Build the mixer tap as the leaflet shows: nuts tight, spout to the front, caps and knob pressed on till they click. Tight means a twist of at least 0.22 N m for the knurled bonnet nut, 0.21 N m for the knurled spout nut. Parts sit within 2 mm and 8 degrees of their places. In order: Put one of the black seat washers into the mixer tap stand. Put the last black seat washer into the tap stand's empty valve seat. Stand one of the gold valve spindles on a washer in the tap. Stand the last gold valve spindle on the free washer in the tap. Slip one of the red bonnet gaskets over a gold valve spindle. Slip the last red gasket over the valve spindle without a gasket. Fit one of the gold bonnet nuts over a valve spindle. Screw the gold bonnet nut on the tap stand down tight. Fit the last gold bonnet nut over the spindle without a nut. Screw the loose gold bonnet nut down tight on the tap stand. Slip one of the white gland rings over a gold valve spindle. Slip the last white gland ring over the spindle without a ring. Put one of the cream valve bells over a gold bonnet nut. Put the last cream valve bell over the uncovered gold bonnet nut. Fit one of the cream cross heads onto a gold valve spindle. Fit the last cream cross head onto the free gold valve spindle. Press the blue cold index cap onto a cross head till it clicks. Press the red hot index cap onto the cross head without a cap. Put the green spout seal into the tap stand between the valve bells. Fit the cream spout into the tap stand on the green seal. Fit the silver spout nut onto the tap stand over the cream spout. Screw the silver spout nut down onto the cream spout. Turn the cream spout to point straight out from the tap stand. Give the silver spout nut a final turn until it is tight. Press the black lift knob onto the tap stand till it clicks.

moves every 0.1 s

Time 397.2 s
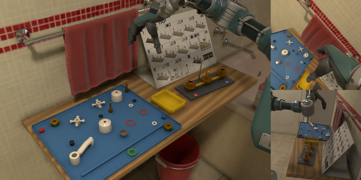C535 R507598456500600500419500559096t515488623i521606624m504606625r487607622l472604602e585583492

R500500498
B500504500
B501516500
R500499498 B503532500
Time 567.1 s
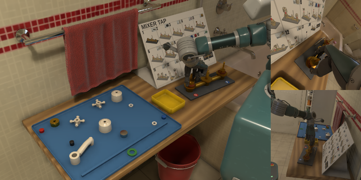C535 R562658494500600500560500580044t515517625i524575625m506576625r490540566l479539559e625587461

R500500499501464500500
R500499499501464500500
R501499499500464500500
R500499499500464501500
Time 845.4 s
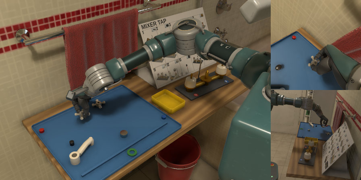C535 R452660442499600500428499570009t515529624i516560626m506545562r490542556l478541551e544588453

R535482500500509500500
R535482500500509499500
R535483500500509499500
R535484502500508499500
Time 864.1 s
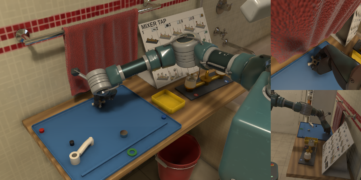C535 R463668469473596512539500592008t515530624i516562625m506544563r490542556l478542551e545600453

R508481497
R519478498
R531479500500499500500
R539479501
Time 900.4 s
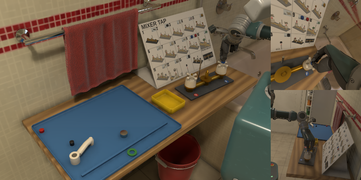C535 R603645522500600500519500598001t516538623i523552624m506557625r490542560l479540554e657593437

Rr500499501
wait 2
R500498499
R500495499t500499500i500501500r500500501l500500501
R500492499t499494501i501507501m500504501r500500502l500500503e500503500
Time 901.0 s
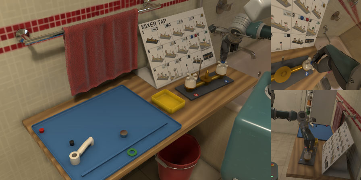C535 R603644522500600500519500598001t516538623i523553624m506556624r490541561l479540555e657593437

R499489499t499495501i501508501m500504501r499501503l500500503e500504500
R499488498t500490501i501512501m500509501r499501503l500500503
R498488497t500491500i500511500m500509500r500500502
R498492497
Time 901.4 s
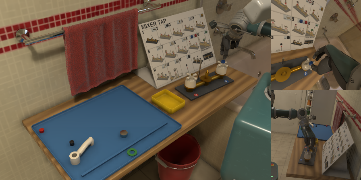C535 R603640522500600500519500598023t515528624i524566625m506566625r490541564l479540558e657594437

Rt500496500m500504500r500499501l500499501
Rr500499501
hold
hold
Rr500500501
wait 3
R497499496
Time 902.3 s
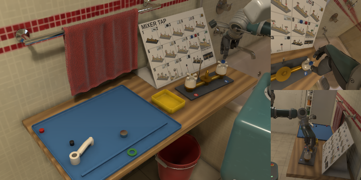C535 R602640522500600500519500598028t515525624i524568625m506568625r490540566l479539559e657594437

R494498493500499500500
R489497489500498500500
R484496485500497500500
R477495480500496500500
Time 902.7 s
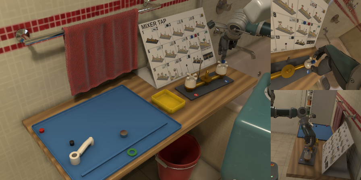C535 R598639518500600500516500599028t515525624i524568625m506568625r490540566l479539559e657593437

R472494476500495500500
R469493473500494500500
R468492472500493500500e495502505
R467493472500493500500
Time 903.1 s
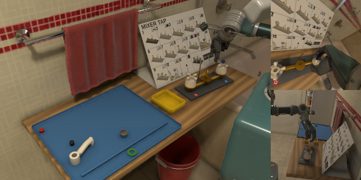C535 R587636508500600500509500600028t515525624i524568625m506568625r490540566l479539559e656593439

R467493472500494500500
R466494473500494500500
R465494473500494500500
R464497474499493500500
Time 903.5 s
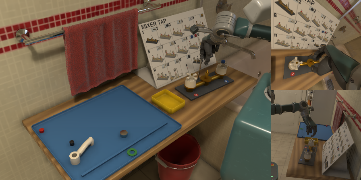C535 R573634498500600501500499600028t515525624i524568625m506568625r490540566l479539559e651592443

R463499475499493500500
R463502477500493500500
R463502478500494500500
R461503479500494500500
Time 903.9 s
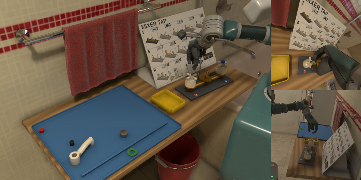C535 R558634488500600500491500600028t515525624i524568625m506568625r490540566l479539559e643591451

R460502479500493500500
R460503479500493500500e470494518
R462502479500493501500
R463502479500494501500
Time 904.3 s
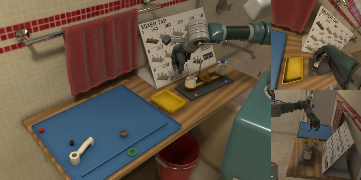C535 R542635481500600500481500598028t515525624i524568625m506568625r490540566l479539559e630589459

R463503479500494500500
R462503480500493500500
R461504481500493500500
R462504481500493500500
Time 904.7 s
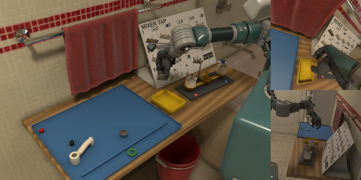C535 R526637473500600500472500596028t515525624i524568625m506568625r490540566l479539559e615589464

R462504480500494500500
R462504479500494501500
R461503479500493501500
R461502479500493500500
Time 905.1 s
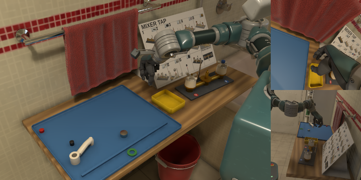C535 R510639465500600500464500593028t515525624i524568625m506568625r490540566l479539559e599590467

R461502478500494500500
R462502479500494500500
R463502480500493501500
R463502480500493501500
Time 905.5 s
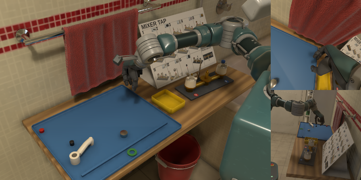C535 R494640457500600500455500589028t515525624i524568625m506568625r490540566l479539559e583591467

R462504479500493501500
R462504479501494500500
R462504480501494500500
R462504480500494500500
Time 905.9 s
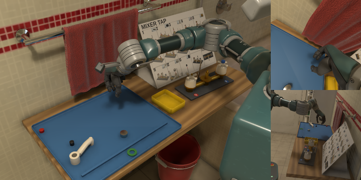C535 R479642449501600500447500585028t515525624i524568625m506568625r490540566l479539559e567592464

R462505481500494501500
R461506482500494501500
R460508484500495501500
R459511485500496500500
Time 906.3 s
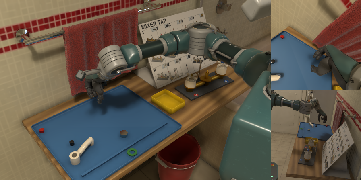C535 R463645443500600500441500580028t515525624i524568625m506568625r490540566l479539559e553593458

R458513486501496500500e463486479
R458513486501496501500
R457510488501497501500
R459513487500497501500
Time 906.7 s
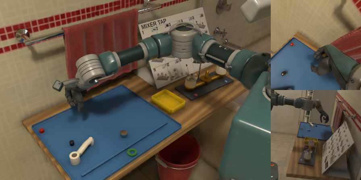C535 R445650437501600500436500577028t515525624i524568625m506568625r490540566l479539559e538591449

R458513488500496501500
R458513488500496501500
R458513488500497501500
R460513488500497501500
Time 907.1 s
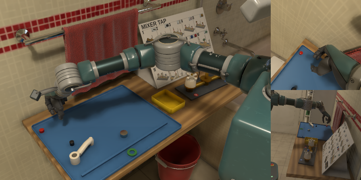C535 R428656433501600500433501574028t515525624i524568625m506568625r490540566l479539559e525595435

R463514489501497501500
R471516492
R480517495
R488515498
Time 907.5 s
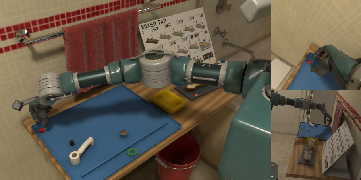C535 R415662430500600500431500572028t515525624i524568625m506568625r490540566l479539559e516600419

R494510499
R498505499
R500501499500500500500
hold
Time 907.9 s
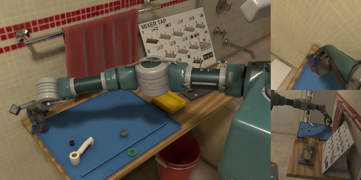C535 R413665430500600500431500572028t515525624i524568625m506568625r490540566l479539559e514602413

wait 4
R502499499
hold
R502499499
R502500499
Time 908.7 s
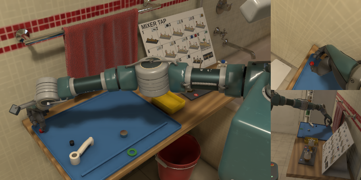C535 R413665430500600500431500572028t515525624i524568625m506568625r490540566l479539559e514602413

R503502498
R503504498
R504507498
R503508499
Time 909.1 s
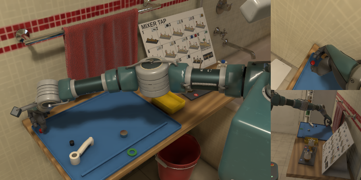C535 R414667429500600500431500572028t515525624i524568625m506568625r490540566l479539559e514603414

R503509499
R502506499
R502504498
hold
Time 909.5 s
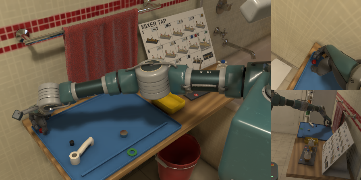C535 R414670429500600500431500572028t515525624i524568625m506568625r490540566l479539559e514605414

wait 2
R501500499
Rt500501500i500499500m500498500
Rt500504500i500496500m500495500
hold
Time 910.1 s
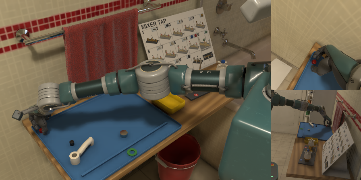C535 R414670429500600500431500572026t515526624i524567625m506566625r490540566l479539559e514605413

Rt500505500i500496500m500495500
Rt500504500i500496500m500495500
Rt500504500i500496500m500495500
Rt500505500i500496500m500495500
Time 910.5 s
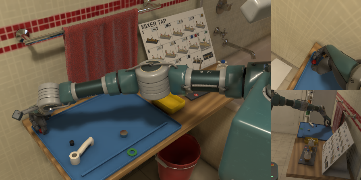C535 R414670429500600500431500572016t515529624i524562625m506560625r490540566l479539559e514605413

Rt500505500i500496500m500495500
Rt500506500i500496500m500495500
Rt500501500i500495500m500500499
Rt501505499i500499500m500498499
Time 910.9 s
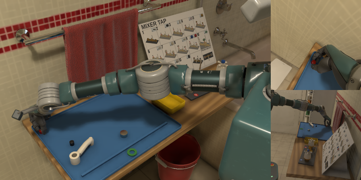C535 R414670429500600500431500572012t515531625i524559626m506557626r490540566l479539559e514605413

Rt501510497i499498499m500496498r500500498l500500499
Rt501515496i499496498m500494498r500500497l501500497
Rt501514496
Rt501514496i499494498m499494498r500500497
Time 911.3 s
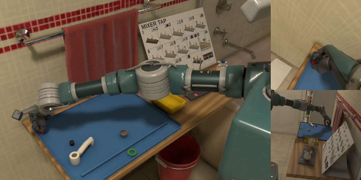C535 R414670429500600500431500572010t515533625i524559626m507556625r490540564l479539557e514605413

Rt501513496r500500497l500500498
Ri498493498m499494497l500500498
Rr500500497l500501498
R502498499
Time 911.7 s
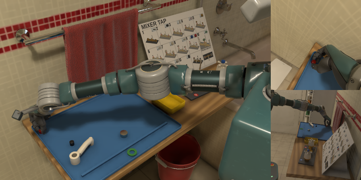C535 R414670429500600500431500572009t515533625i524559626m506555625r490540561l479540554e514605413

R502495499m500495498r500501497l500501498
R502493500
R503490500
R504490500i499492497r500501498l500501498
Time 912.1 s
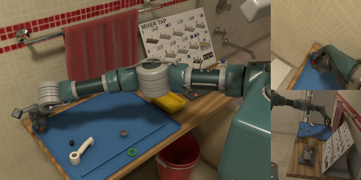C535 R414668429500600500431500572009t515533624i524559626m506555625r490541558l479541553e514604415

R503492499
hold
Rr499501499
hold
hold
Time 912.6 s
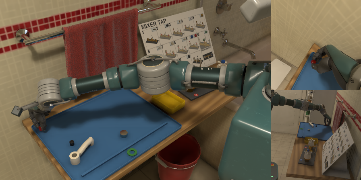C535 R415666429500600500431500572009t515533625i524559625m506555625r490542556l478542551e515602417

hold
R502499499
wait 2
R502500499
hold
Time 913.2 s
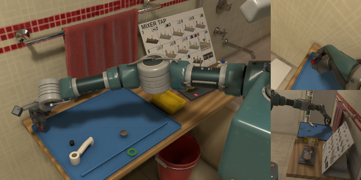C535 R415666429500600500431500572009t515533625i524559625m506555625r490542556l478542551e515602417

hold
hold
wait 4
R504496499
R508493499
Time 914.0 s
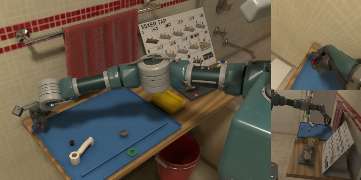C535 R416665429500600500431500572009t515533625i524559625m506555625r490542556l478542551e515602418

R513488500
R518484500
R525480501
R532479503500501500500
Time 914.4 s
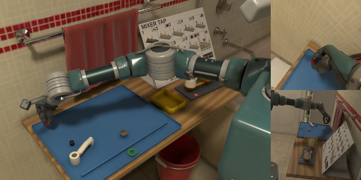C535 R424659430500600500431500572009t515533625i524559625m506555625r490542556l478542551e521598429

R539482507500503500500
R542485510499504500500
R544488511499504499500
R544489510500504499500
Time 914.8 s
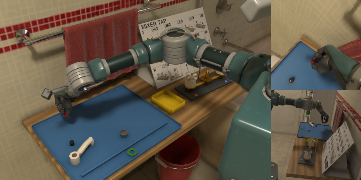C535 R441653434499600500435499576009t515533625i524559625m506555625r490542556l478542551e533592444

R544490510500504499500
R542489512500504499500
R542489513500505499500e533497523
R542490513500505499500
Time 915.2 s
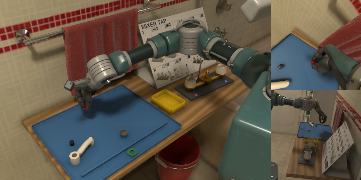C535 R458649439500600501439499580009t515533625i524559625m506555625r490542556l478542551e546589454

R542491513499505499500
R541491514499505499500
R540493514500505500500
R538494515500506500500
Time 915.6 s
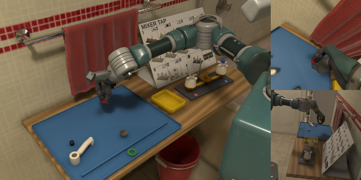C535 R475646445499600500445499584009t515533625i524559625m506555625r490542556l478542551e561588462

R537495516500507499500
R535495517500508499500i498491497m500496498r500501500
R534495517500509499500
R534495517500509499500
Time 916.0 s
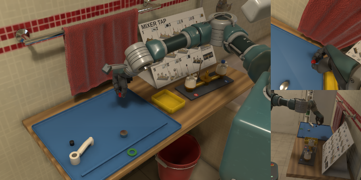C535 R489644453500600500455500589009t515533625i524559625m506555625r490543556l478542551e574587466

R535495516500509500500
R535495516500509500500
R534494515500509500500
R534494515500509499500
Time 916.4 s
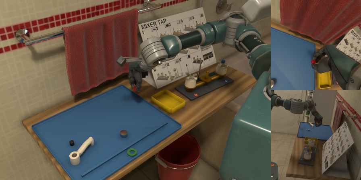C535 R503642459499600500467500594009t514533624i524559625m506555625r490543556l478542551e587587467

R535495516501509499500
R536495517501509499500
R536495517500509500500
R536495516500509500500
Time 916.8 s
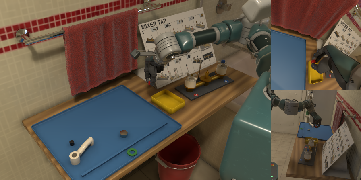C535 R518640467500600500479500598009t514533624i524559625m506555625r490543556l478542551e601587467

R535496516500509500500
R535495515500508500500
R535495516500508499500
R535495517500509499500
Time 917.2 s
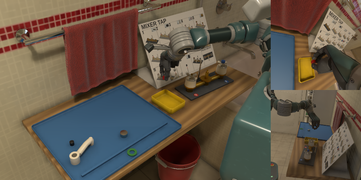C535 R532638474500600500491500600009t514533624i524559625m506555625r490543556l478542551e615588464

R534496517500509499500
R534497517500509500500
R533498519501509500500
R533499521501509500500
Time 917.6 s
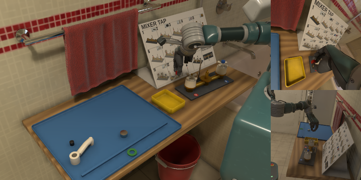C535 R546638482500600500504500600009t514533624i524559625m506555625r490543556l478542551e627589460

R532500522500508500500
R532501522500508500500
R531502522500508499500
R528504520501508499500
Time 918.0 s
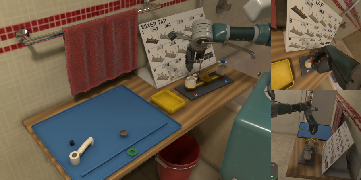C535 R558638491500600500515500599009t514533624i524559625m506555625r490543556l478542551e636590455

R520510513501506500500
R511515506
R504514501500501500500
R501511499
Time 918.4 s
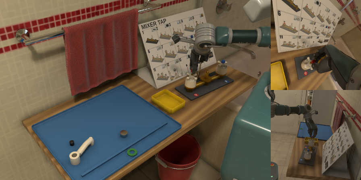C535 R563644494500600500519500598009t514533624i524559625m506555625r490543556l478542551e640590453

R499505498
hold
hold
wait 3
R499499498
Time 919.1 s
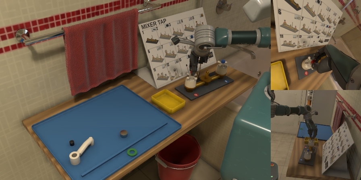C535 R562645494500600500519500598009t514533624i524559625m506555625r490543556l478542551e639590453

hold
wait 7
R500500499
hold
R500501499t503512497
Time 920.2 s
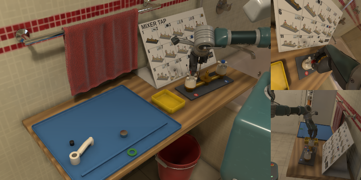C535 R562645494500600500519500598009t514533624i524559625m506555625r490543556l478542551e639590453

R500501499
R500502499
R501502499
R501503499
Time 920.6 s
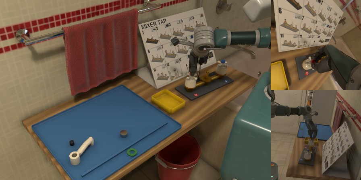C535 R562646494500600500519500598009t515533625i524559625m506555625r490543556l478542551e639590453

R501503498
hold
hold
R500499499
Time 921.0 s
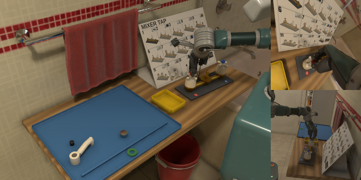C535 R562647494500600500519500598009t515533625i524559625m506555625r490543556l478542551e639590453

hold
hold
Rt501512496m500497499
hold
hold
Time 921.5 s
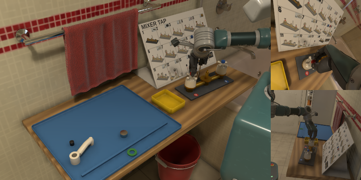C535 R562647494500600500519500598009t515533625i524559625m506555625r490543556l478542551e639590453

hold
hold
Rt502518494i497488495m500493497
R500500498t503522492i497486494m500491496
R500501498t503523492
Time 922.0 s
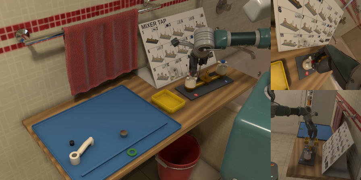C535 R562647494500600500519500598008t514533624i524558625m506555625r490543556l478542551e639590453

R500501498
R500501498
R500502498
R500503499
